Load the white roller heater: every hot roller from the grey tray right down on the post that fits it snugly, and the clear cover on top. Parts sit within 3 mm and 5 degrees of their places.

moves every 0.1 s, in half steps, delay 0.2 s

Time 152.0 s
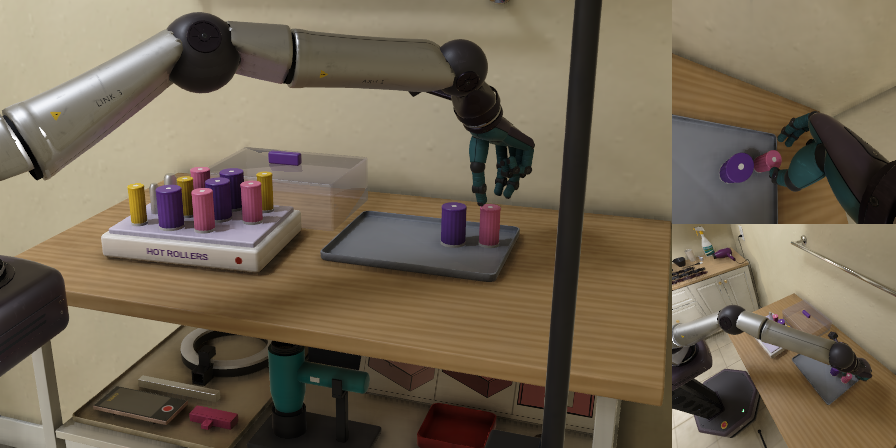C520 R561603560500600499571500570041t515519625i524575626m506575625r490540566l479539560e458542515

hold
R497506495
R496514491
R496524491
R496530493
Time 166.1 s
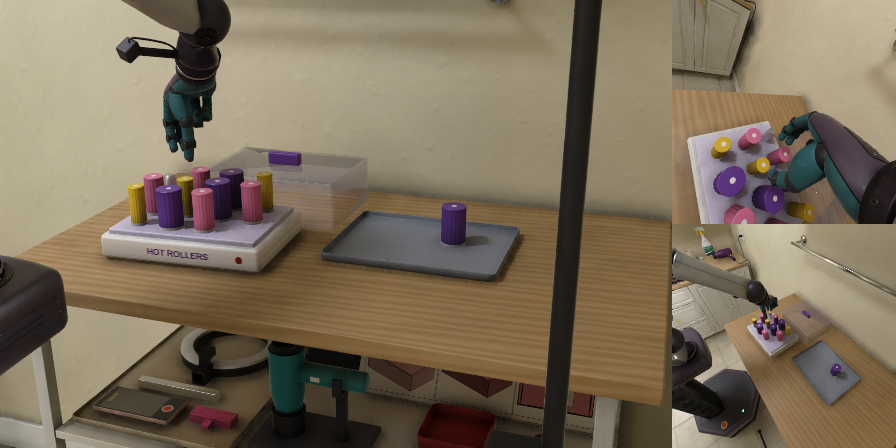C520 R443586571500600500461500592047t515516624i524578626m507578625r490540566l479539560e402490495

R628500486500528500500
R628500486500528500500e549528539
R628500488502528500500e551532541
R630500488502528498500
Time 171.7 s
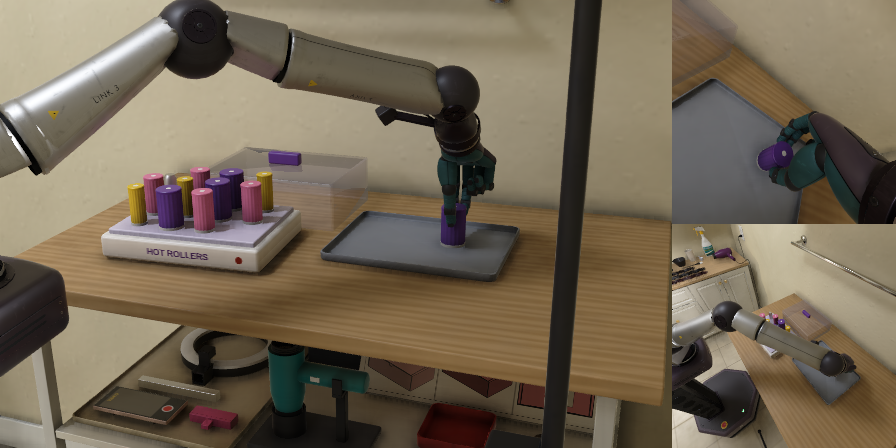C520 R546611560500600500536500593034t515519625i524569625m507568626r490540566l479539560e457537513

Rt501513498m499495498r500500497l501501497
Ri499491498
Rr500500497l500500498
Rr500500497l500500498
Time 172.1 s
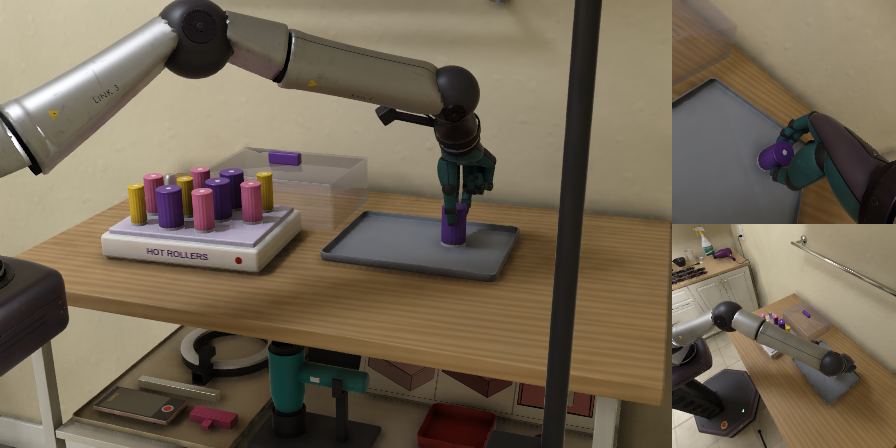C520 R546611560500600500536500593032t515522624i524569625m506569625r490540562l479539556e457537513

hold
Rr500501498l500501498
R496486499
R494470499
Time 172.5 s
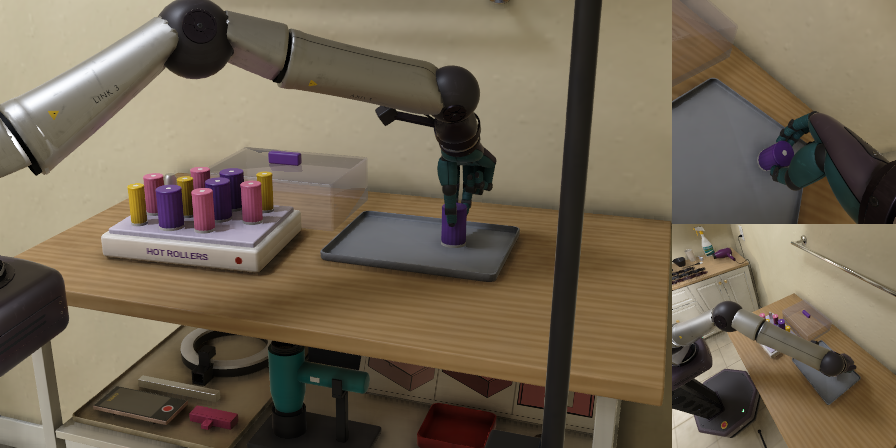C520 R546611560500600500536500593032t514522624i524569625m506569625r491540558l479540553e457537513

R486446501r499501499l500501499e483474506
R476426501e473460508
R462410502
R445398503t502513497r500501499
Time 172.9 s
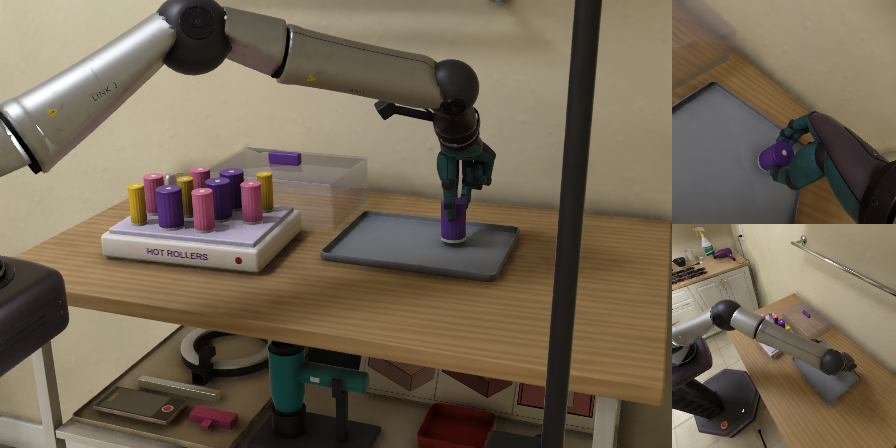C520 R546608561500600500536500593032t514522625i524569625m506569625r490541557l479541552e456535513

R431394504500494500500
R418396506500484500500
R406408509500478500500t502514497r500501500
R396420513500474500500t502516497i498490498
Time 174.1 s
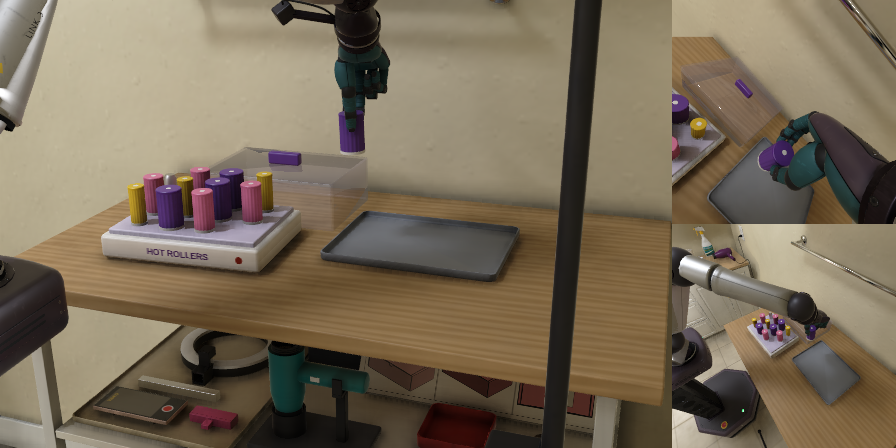C520 R504575568501600500508500600031t515522624i524569625m506569625r490543556l478542551e425503510

R373486528500472500500
R373488530500472500500
R373490530500472500500
R373494528500472500500
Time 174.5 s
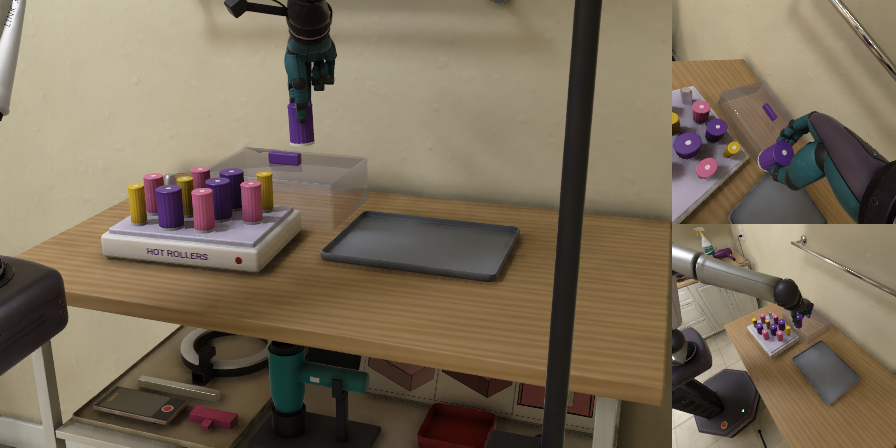C520 R485572573500600500492500600031t515522624i524569625m506569625r490543556l478542551e415497506

R371496526500472500500
R371498526500472500500e453482479
R369502527500472502500
R369504527500472502500
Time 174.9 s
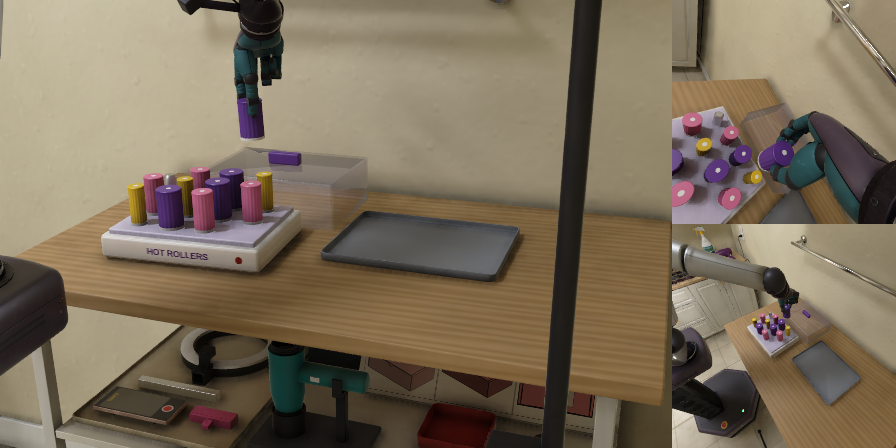C520 R462571578501600500475500597031t515522624i524569625m506569625r490543556l478542551e405492501

R371510526500472502500
R375518525500474500500
R402538520500480500500
R435560511
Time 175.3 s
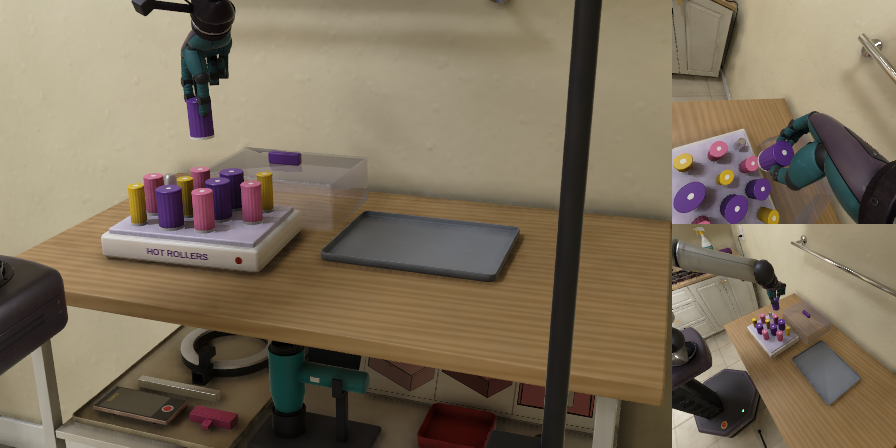C520 R444572582500600500463500593031t515522624i524569625m506569625r490543556l478542551e400490498

R470570504500494500500
R490566500
R500546498
R502526498
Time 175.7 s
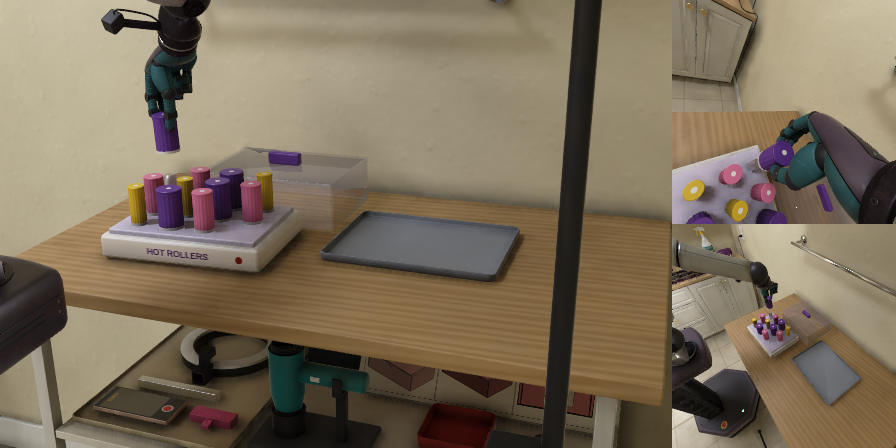C520 R431580585500600500455500589031t515522624i524569625m506569625r490543556l478542551e398490499

hold
hold
hold
hold
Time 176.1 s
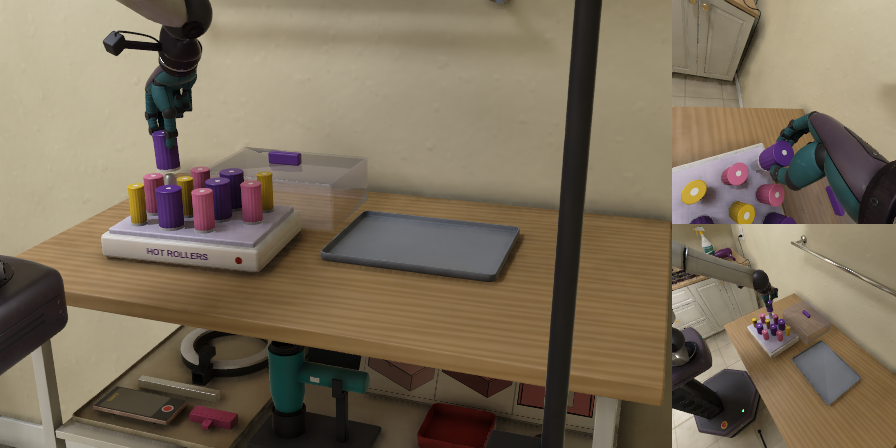C520 R431586586501600500454500589031t515522624i524569625m506569625r490543556l478542551e400491502

hold
hold
R504500497
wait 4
R501498496498500502500
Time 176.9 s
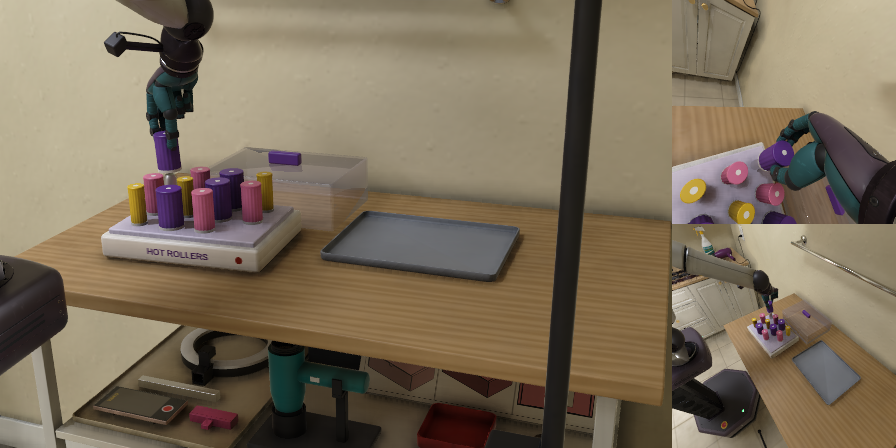C520 R431586586501600500454500589031t515522624i524569625m506569625r490543556l478542551e400491502

R503502495497500505500
R505506493497500505500
R503510493497500505500
R501512494
R501512496t501517496i498488497m501494498
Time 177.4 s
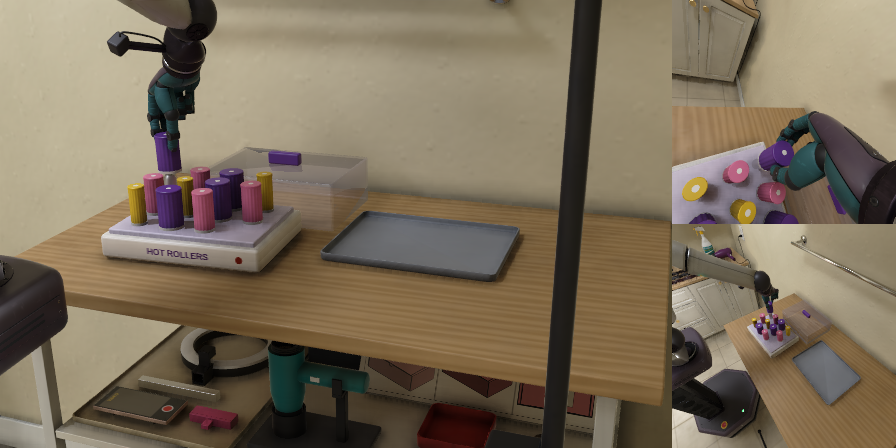C520 R432587585499600499454501589031t515522624i524569625m506569625r490543556l478542551e401492502

R501514496
R502514498
R500514498
R501514496
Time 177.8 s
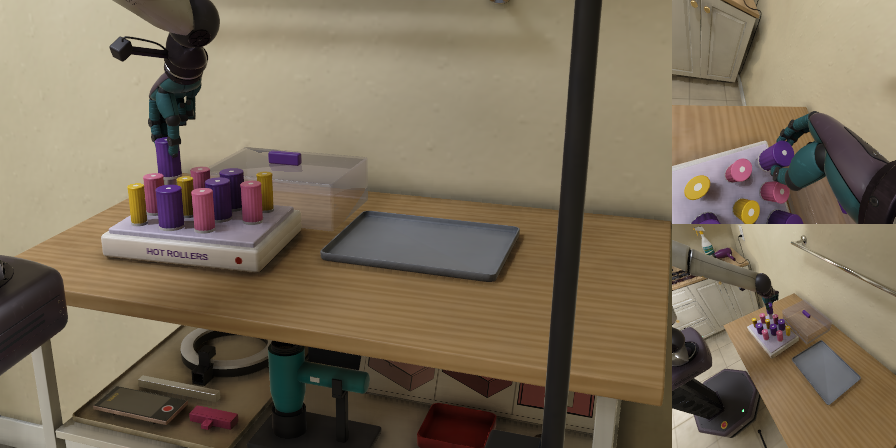C520 R432589585498600498454501589031t514522624i524568625m507569625r490543556l478542551e401492504

R501514496
R501514496
R501514496
R499514496
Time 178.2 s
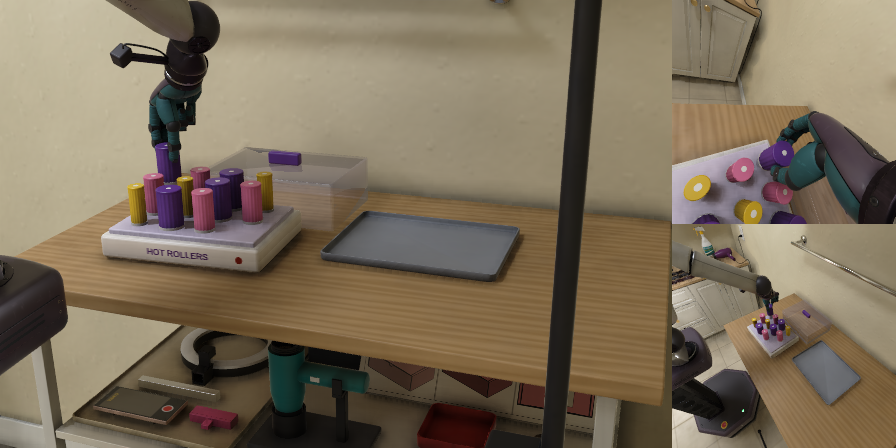C520 R432591585497600498454500589031t514522624i524569625m507569625r490543556l478542551e402493504

R499514496
R499514496t503517496
R499514496
R499514496
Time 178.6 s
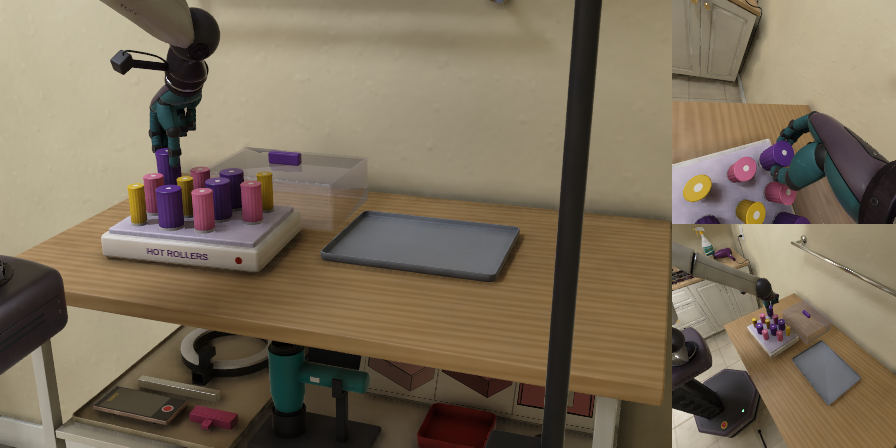C520 R432594585497600498454500589031t514522624i524569625m507569625r490543556l478542551e403493505

R501516496
R501516496
R501516496
R501516496
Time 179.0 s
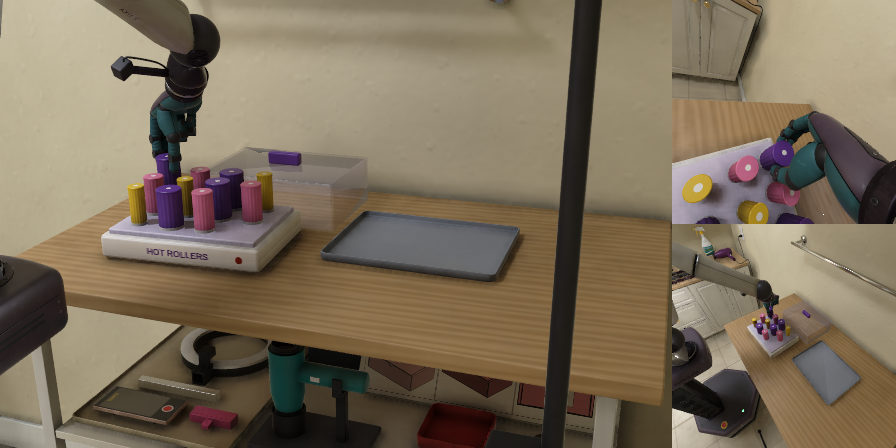C520 R432596585497600498454500589031t514522624i524569625m507569625r490543556l478542551e403494506

R499516496
R499516496e498506513
R499516496
R501516496
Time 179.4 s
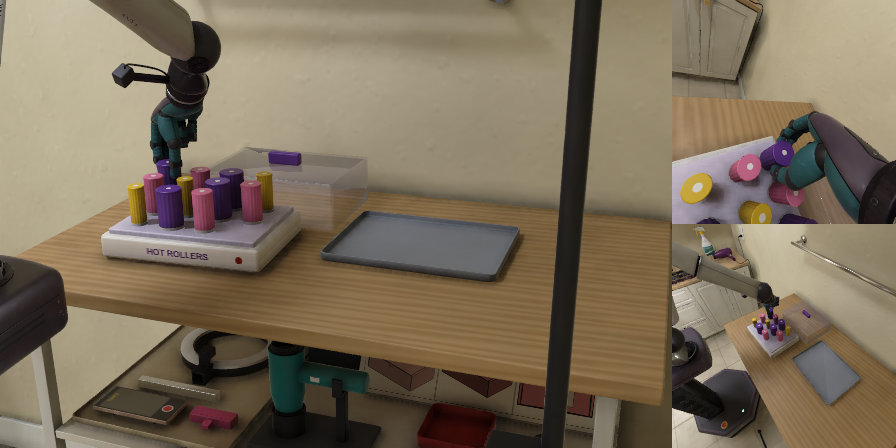C520 R432599585498600498454500589031t514522624i524569625m507569625r490543556l478542551e404495507

R501514496
R501510496
R500498498500500500500
R499498496
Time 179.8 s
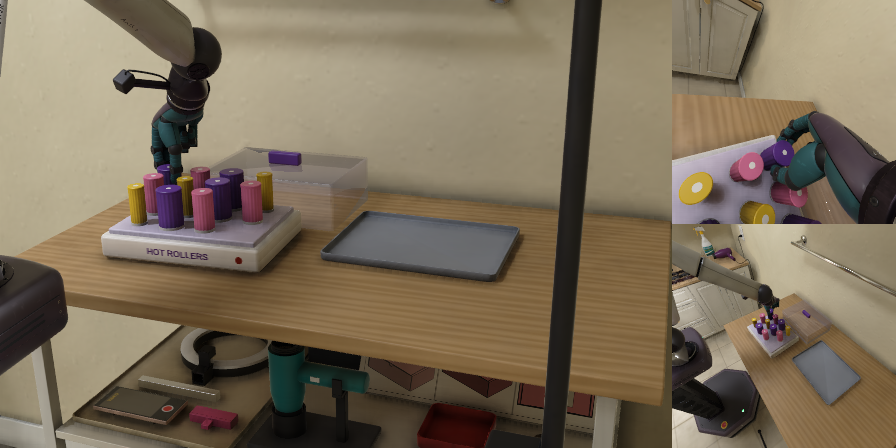C520 R432600585497600498454500589031t515522624i524569625m507569625r490543556l478542551e404495509

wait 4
Rt502513497i499490497m499496499
Rt501504499i500497499m500498499
Rt500499500i500501500m500501500
Rt500497500i500503500m501503500
Rt500495500i499505500m500505500
Rt500493500i499508500m500507500r500499502l500499501
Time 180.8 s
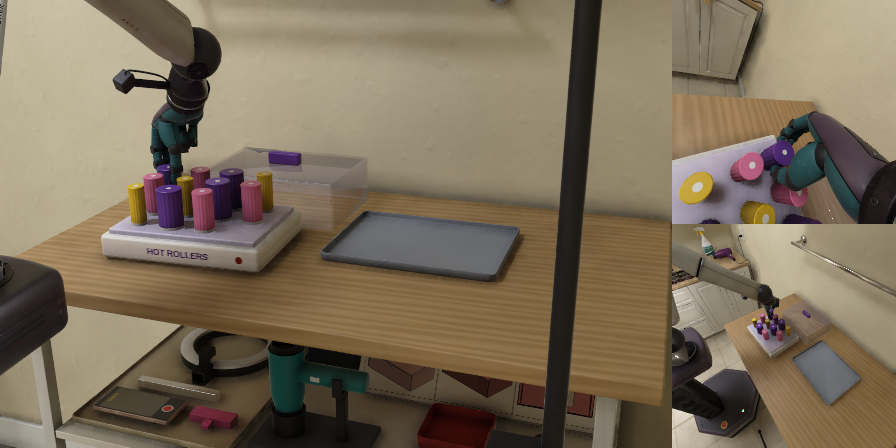C520 R432600585497600498454500589034t514521624i524571626m507571625r490543556l478542551e404495509

Rt500496500i500506500r500498506l501498505
Ri500503500r500499504l500499504
Rt501500500l500499503
Rr500500502l500500502
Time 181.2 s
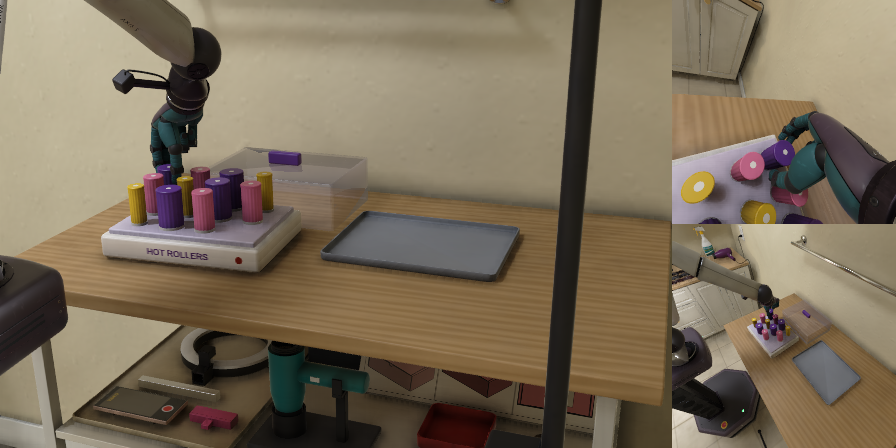C520 R432600584497600498454500589048t514515624i523578625m507578625r490541560l479540554e404495509

hold
Rr500500502l500500502
Rr500500502
Rr500500502l500500502
hold
R502492498t500505500i500495500m499495500r500499502l501499502
R502482498
R504462497t500505500i500495500m500495500
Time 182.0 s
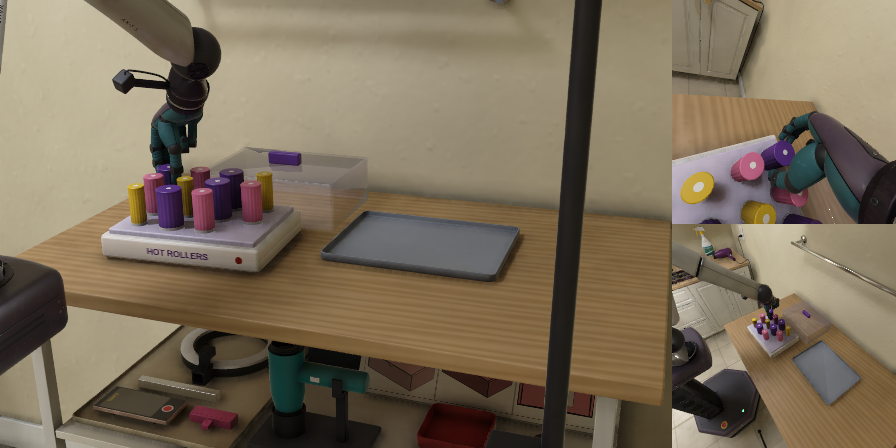C520 R432600584497600498454500589048t515515624i523578625m507578625r490541565l478540559e404495509

R503444495t500504500i500495500m500495500
R513434504500506500500t500504500i500495500m500496500
R531434514500518498500m500497500
R553446528500532498500m500499500
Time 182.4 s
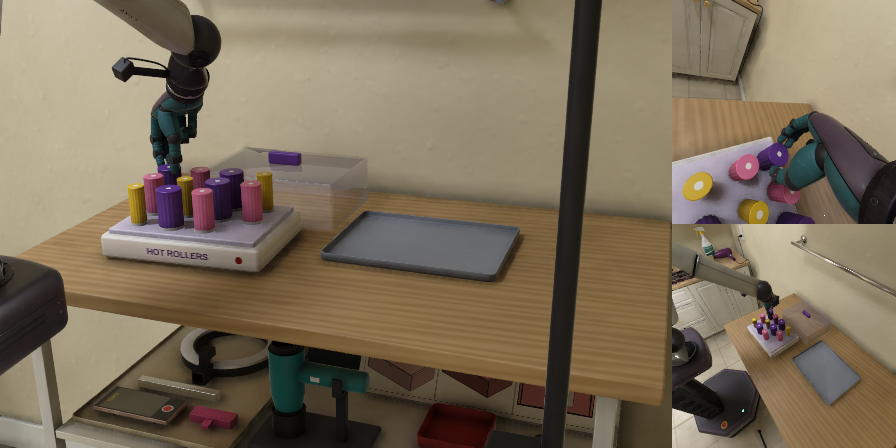C520 R432595584497600498454500589035t515521624i523571626m506571625r490540566l479539560e403494507

R571464539500540498500t500507499i500496499m500496499r500500498l500501498
R580480545500544498500t500502500i500498500m500499500r499500500l500500499
R586490550502546498500t500508498i500496499m500496499r500500499l500501498
R588494552502546498500t500498501i500502501m500502501r500500501l500500501
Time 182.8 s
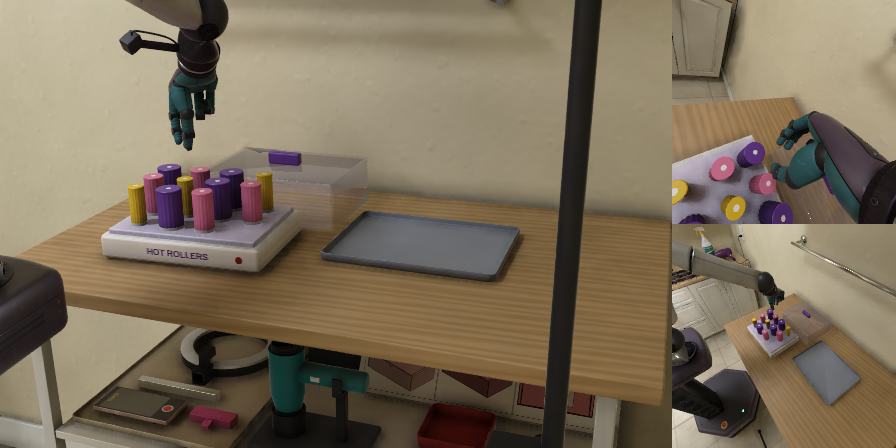C520 R440587589498600498469501595026t515526624i523567625m506567625r490540565l479539559e402493505

R588496552502546498500
R588498550502546498500i500503500
R590502549502546498500
R588506550502546498500e506540560
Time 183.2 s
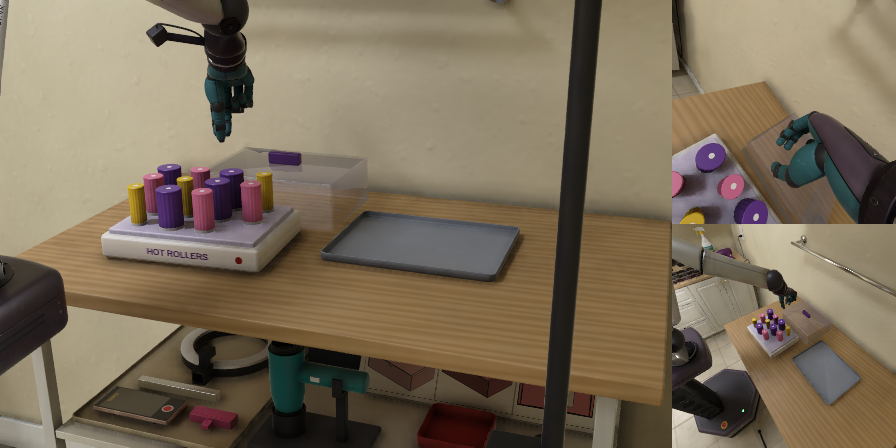C520 R454586597498600499494501600027t515526625i523568626m506569625r490540566l478539560e404497512

R586512552502546498500
R579520547502544498500
R570530541502542498500
R555536530502532498500
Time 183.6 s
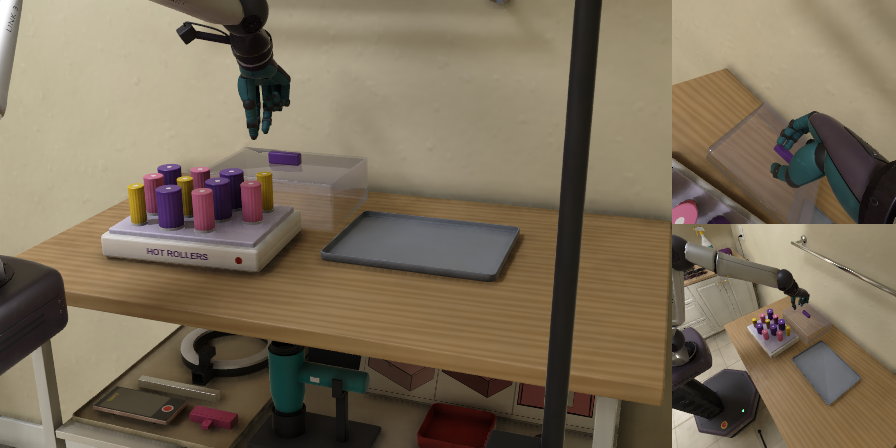C520 R468587605499600499519501598028t515525625i523568625m506569625r490540566l478539560e406503521

R537538519502520498500
R520530510
R511518504
hold
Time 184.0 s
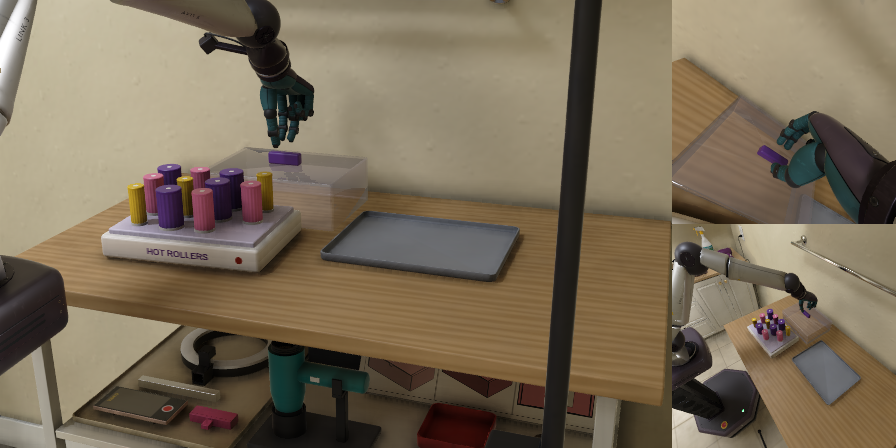C520 R477593610500600500535501594028t515525625i523568625m506569625r490540566l478539560e407510529

hold
hold
R498510498
R498524498
R497536496
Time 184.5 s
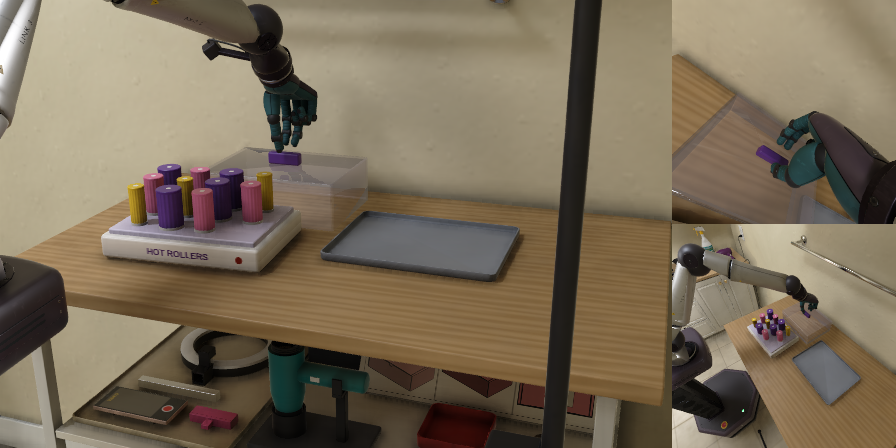C520 R478595611500600500536500593028t515525625i523568625m506569625r490540566l478539560e408511530

R497538496
R497528496
hold
hold
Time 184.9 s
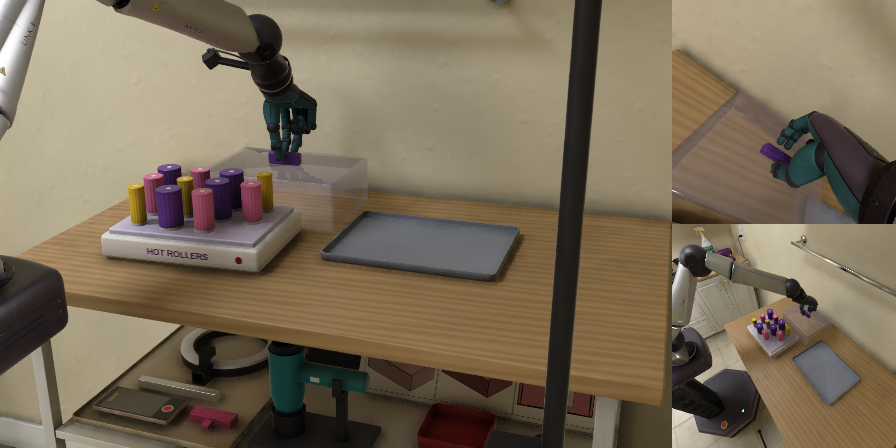C520 R477599611500600500536500593028t515525625i523568625m506569625r490540566l478539560e409512531

hold
hold
Rt500507500i500496501m500495500
hold
Rt500507500i500495500m500494500
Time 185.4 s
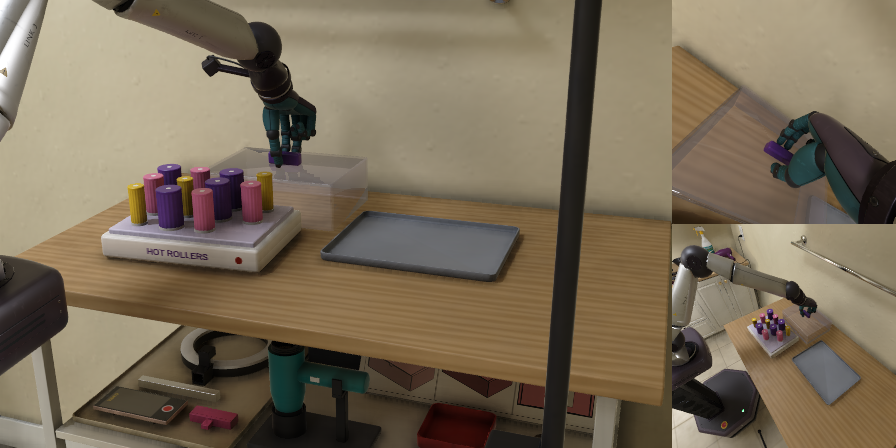C520 R477601611500600500536500593028t515525625i523568625m506569625r490540566l478539560e410512531

Rt500506500i500493500m500494500
Rt500506500i500493500m500495500
Rt500504500i500494500m500499500
Rt501513495i499494497m500494497r500500499l501500499
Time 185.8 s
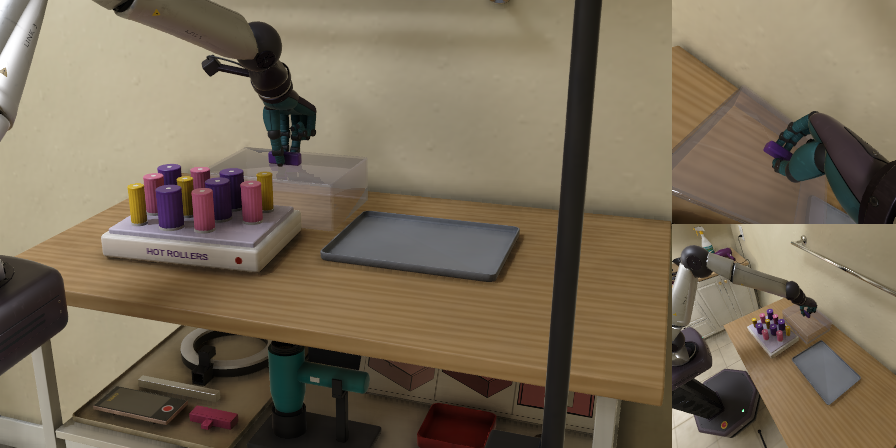C520 R477601611500600500536500593014t515533625i524562626m506562626r490540566l478539560e410512531

Rt502525489i498488495m499488494r500500497l501500497
Rt504534483i497483492m499483491
Rm499484492r500500497l501500497
Ri497483493m499484492r500500497l501500497
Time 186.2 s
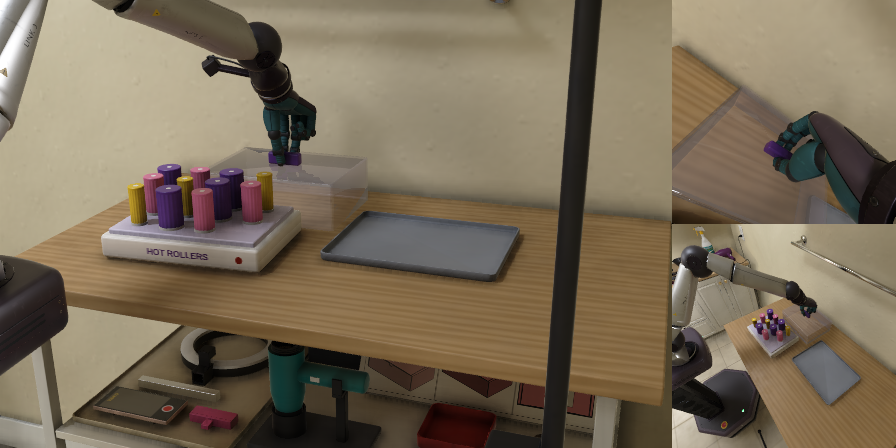C520 R477601611500600500536500593010t515535624i524560626m506561625r490540564l479539558e410512531

hold
Rr500500497l500500498
hold
Rr500501497l500500498
hold
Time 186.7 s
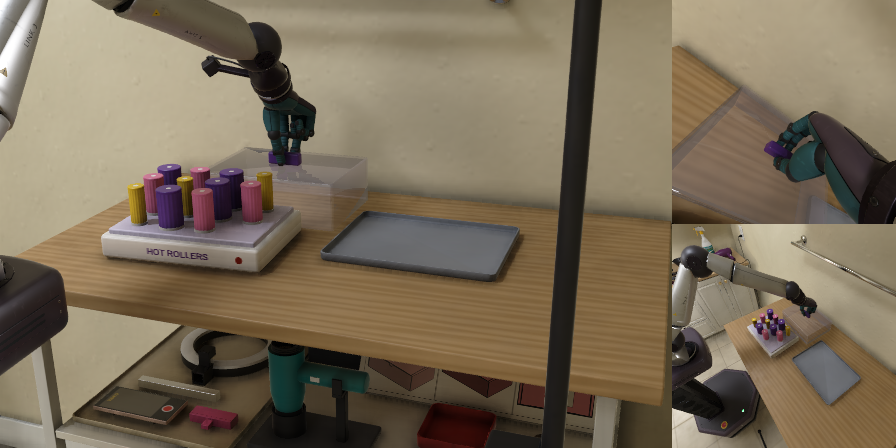C520 R477601611500600500536500593010t515536624i523560625m505561625r490540560l479539554e410512531

R502496498
R502488498r499501498l500501499
R500476498
R500458500
R498444502r500502499l500501499
R500428502
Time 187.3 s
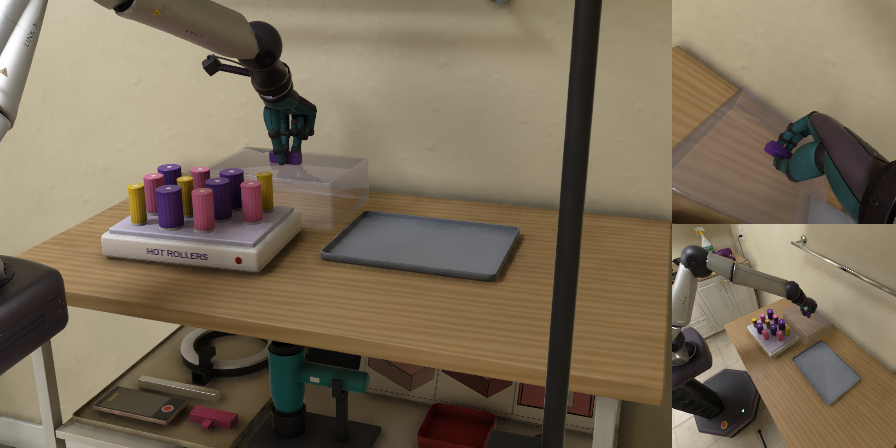C520 R477600610500600500536500593010t515536624i523561625m505560625r490541557l479540552e410512531

R500418502e482488493
R500412500
R497414496
R499414496
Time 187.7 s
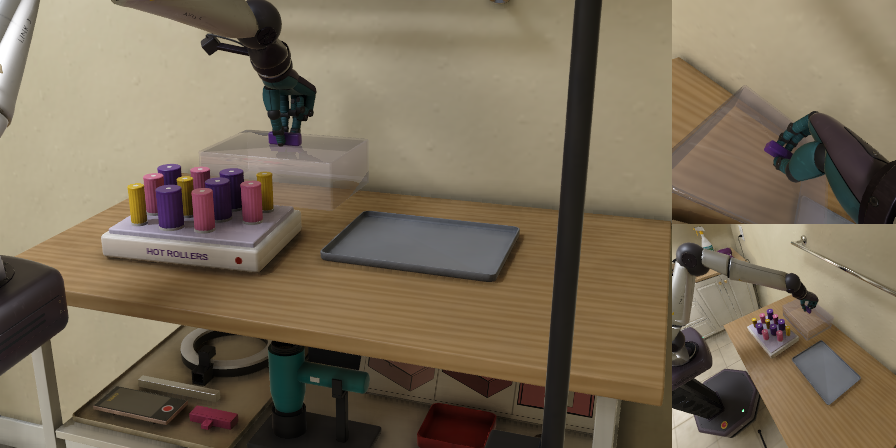C520 R477591611500600500536500593010t515536624i523560625m505560625r490543556l478541551e408510529

R499414494
R495416487
R489420478500498500500
R478432460
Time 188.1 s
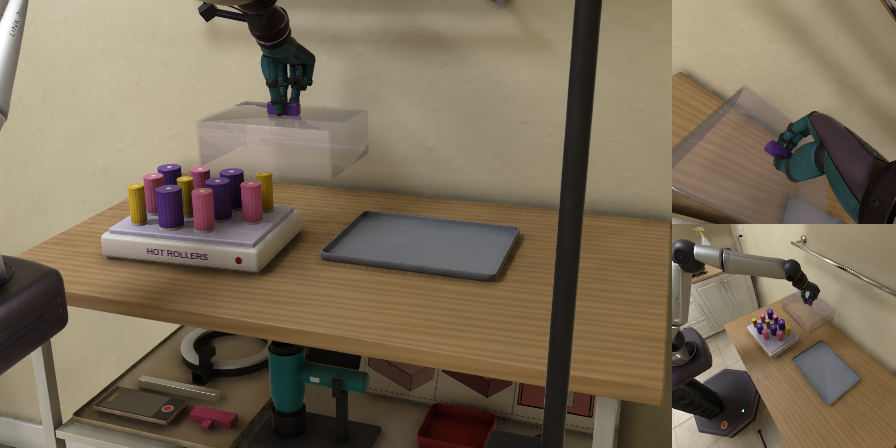C520 R477578611500600500536500593010t515536624i523560625m505560625r490543556l478541551e405507527

R469448447500496500500
R461468437
R457482431500496500500
R455492429e464462442
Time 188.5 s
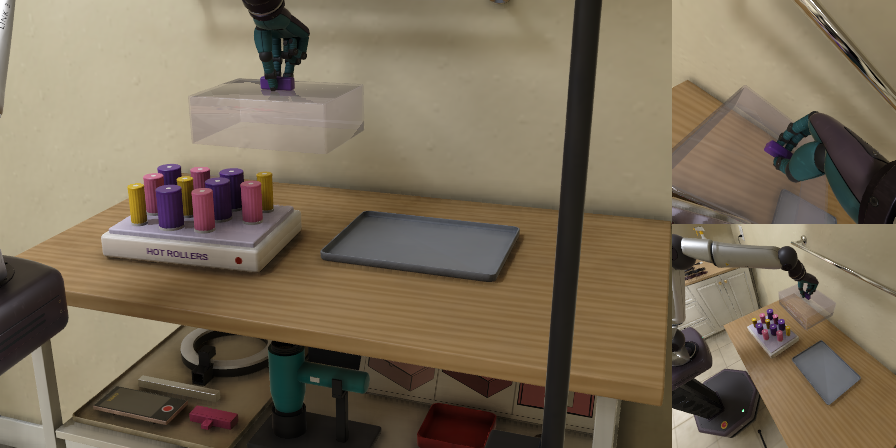C520 R475567606500600500535500594010t515536624i523561625m505560625r490543556l478541551e402502521

R457496427498496500500
R455496428
R454496426500496500500
R452498426500496500500
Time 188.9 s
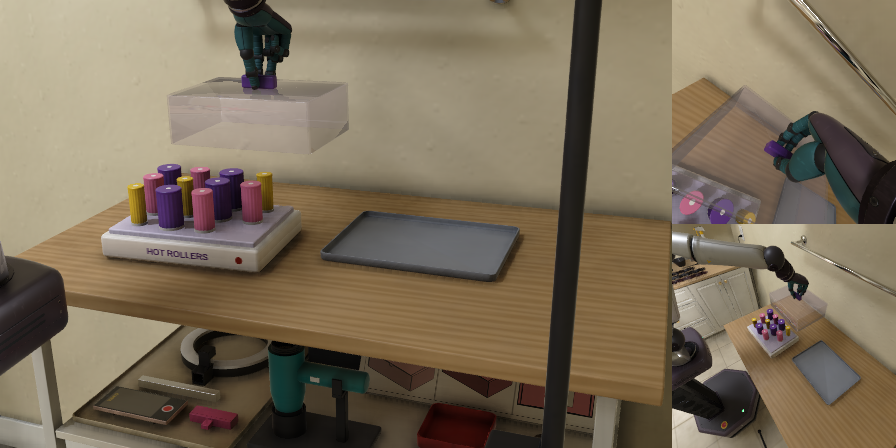C520 R468565596500600500533500594010t515536624i523561625m505560625r490543556l478541551e396495511

R450500426
R451500428500496500500
R453500428t503532485i497482493l500501500
R453502428498496500500
